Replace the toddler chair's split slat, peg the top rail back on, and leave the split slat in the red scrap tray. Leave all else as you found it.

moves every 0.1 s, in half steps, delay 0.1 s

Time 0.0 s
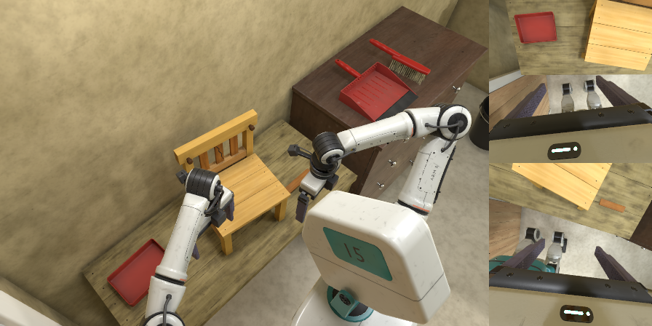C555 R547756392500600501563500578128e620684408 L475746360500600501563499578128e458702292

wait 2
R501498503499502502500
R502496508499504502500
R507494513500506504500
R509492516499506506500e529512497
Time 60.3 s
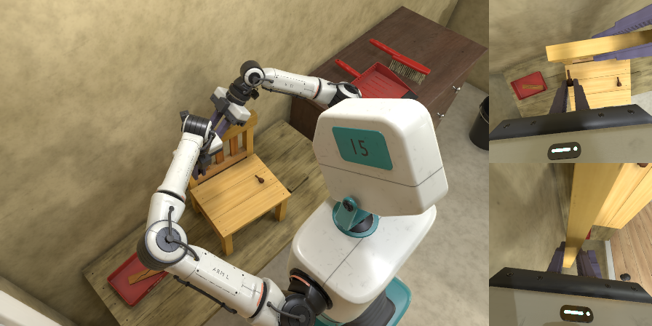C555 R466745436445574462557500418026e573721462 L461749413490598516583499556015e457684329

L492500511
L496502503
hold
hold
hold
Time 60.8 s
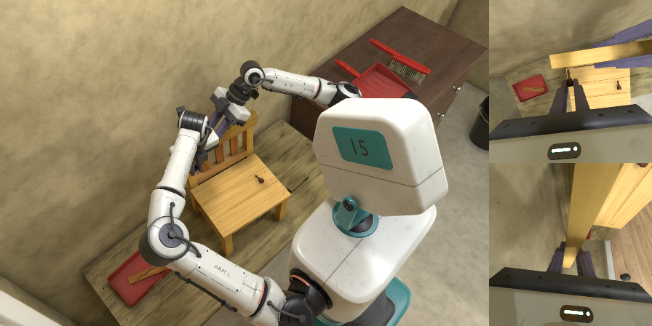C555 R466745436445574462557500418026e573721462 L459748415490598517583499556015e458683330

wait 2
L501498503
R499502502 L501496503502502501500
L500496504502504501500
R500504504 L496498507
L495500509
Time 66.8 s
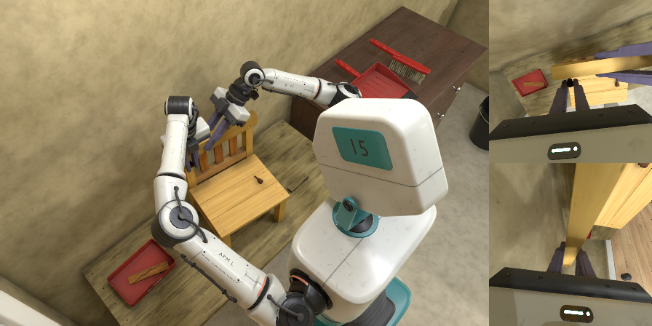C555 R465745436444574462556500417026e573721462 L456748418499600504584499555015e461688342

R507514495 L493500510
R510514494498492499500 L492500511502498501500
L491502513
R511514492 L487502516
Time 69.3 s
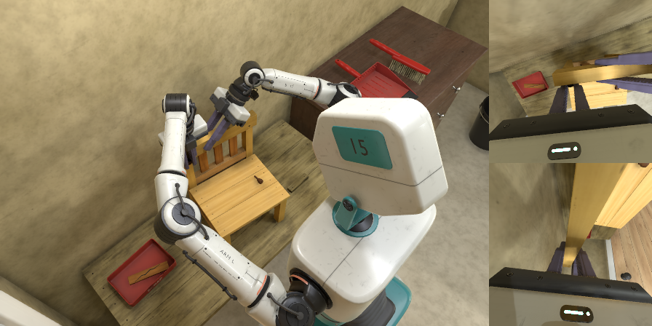C555 R465745436444573462556500417026e573721462 L455748421499600504583498556015e462689344

L500498500500500500536
hold
hold
R502496501500498500500
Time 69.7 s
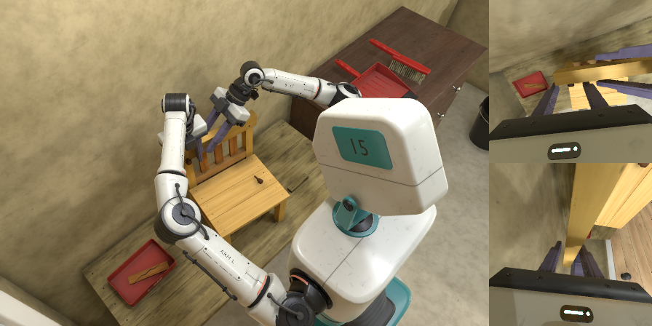C555 R465745436444573461557500418046e573721462 L455748420499600504583498556060e462688344

R506488501501496498500
R511472506
R517446511500498500500
R527432510504490500500
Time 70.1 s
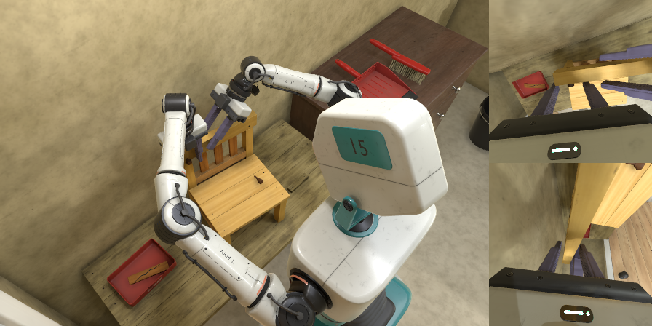C555 R467740437446574461558500419046e573719462 L455748420499600504583498556060e462688344

R541436499517470498500
R550452486527452496500 L501498498
R554476479531446494500 L505488496
R556504475531444494500 L512474495499496497500
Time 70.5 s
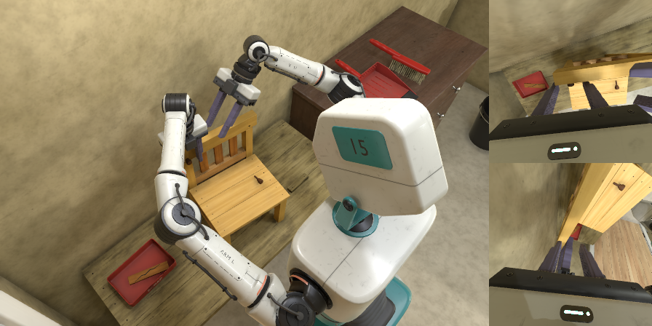C555 R477728436457581459577509437046e572710460 L455747420499600504583499556060e462688344

R556534480531444494500 L522458498498486492500
R555558486531446494500 L531452501497472485500
R557578492531446494500 L541462504497460476500
R556590493528444494500 L547472509495454470500
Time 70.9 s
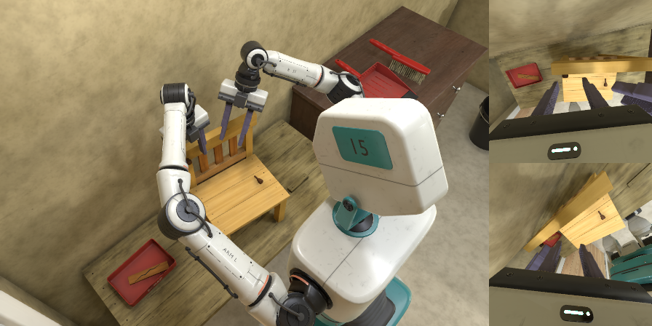C555 R489736432477591466596516477046e570709460 L461738420507600503573493568060e465686345

R555594491528446494500 L547476509494450469500
R558596490529448493500 L544476512494450469500
R557596492529448493500 L540478519495450468500
R551594493528448494500 L537484529495450468500
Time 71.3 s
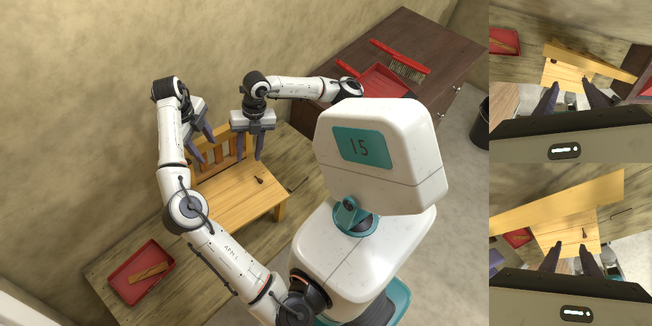C555 R501757430493598481597511521046e574716462 L471733422529596506540483590060e466687348

R544586494525452495500 L535488537495450470500
R535570494522460496500 L533490540495450470500
R525548495515472497500 L526496545496450469500
R514528499508484498500 L521502550496450469500e490518502
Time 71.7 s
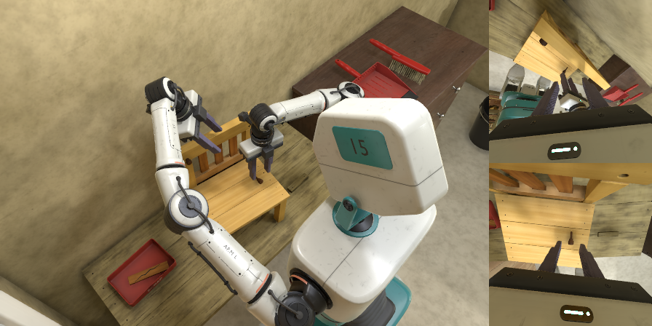C555 R510775429499600498584501554046e576722463 L479730430546587517498482598060e466690350

R506512501 L517506554496450469500e488516496
L514506555495452470500
L511506551496456473500
L508506545497462476500
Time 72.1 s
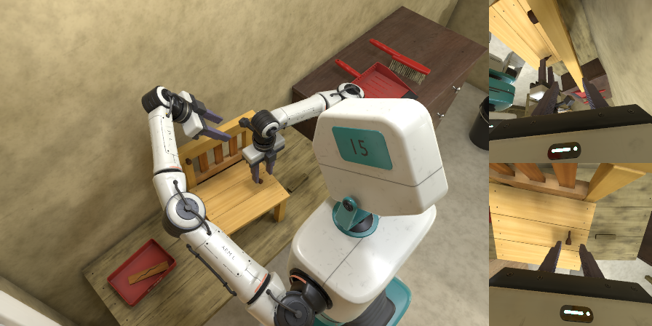C555 R511777429500600501582500558046e576723463 L483731442556576532459491591060e464694350

L504504531498474483500
L501502519500486491500
hold
hold
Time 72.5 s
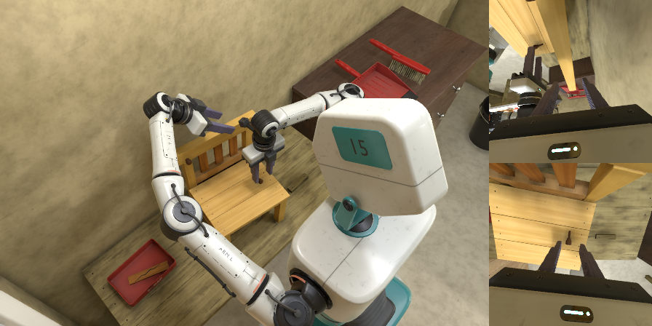C555 R511777429500600500582500558046e576723463 L484732448558570541444498583060e462697350

hold
hold
hold
R496510498500498500500 L503512504
R496520495500496500500 L507526508
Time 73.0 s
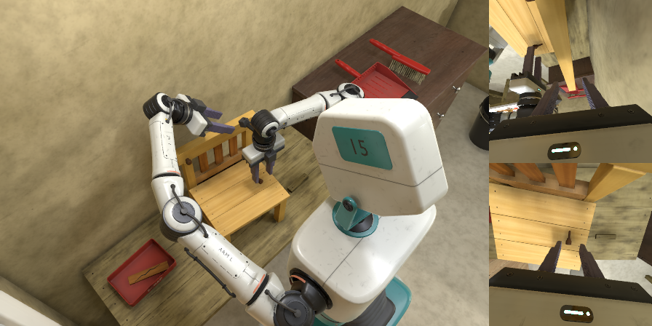C555 R511777429500600501582500558046e576723463 L484732449558570541444498583060e462697350

R495530493500496500500 L512542511497500501500
R493536492502494501500 L513550514
R496532495 L512546511
R498522499 L511534506
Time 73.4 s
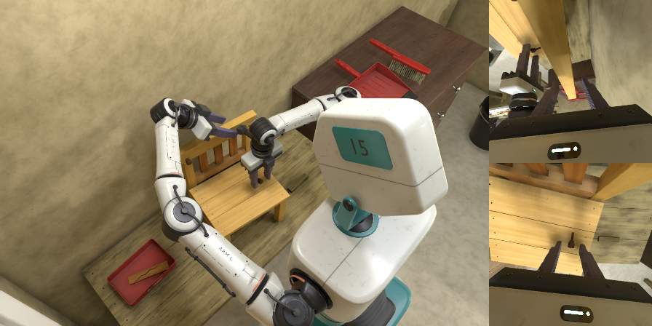C555 R510784427500600501579499561046e575726463 L486742451558571540444498583060e462701351

R498510499 L506518501
L502504501
hold
hold
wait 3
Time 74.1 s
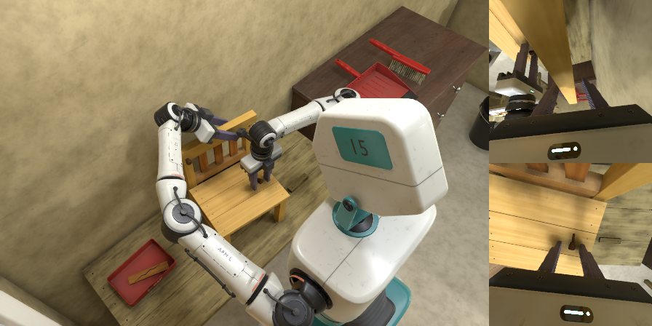C555 R510786427500600501579499561046e575728462 L487745452557571541444498583060e461703351

R500500500500500500460 L500500500500500500460
R500500500500500500460 L500500500500500500460
R500500500500500500460 L500500500500500500460
L500500500500500500460
R500500500500500500473 L500500500500500500466
L498500504500500500500
